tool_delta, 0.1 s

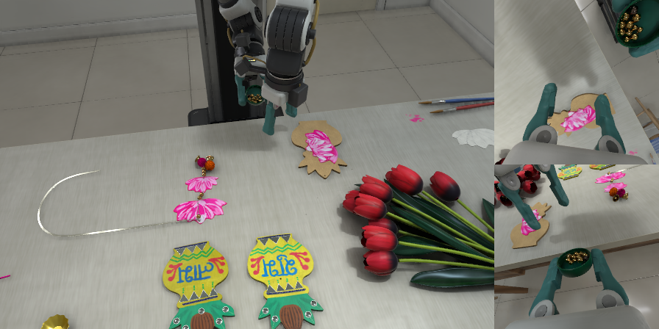R 1 532 720, 10 53 -84, -99 -4 -14, 41. L 50 511 618, -4 100 4, 67 0 74, 57. Camera 1311, -2 72 69, 100 3 0

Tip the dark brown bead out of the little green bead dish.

R492517507497480500495 L500500500500500500500
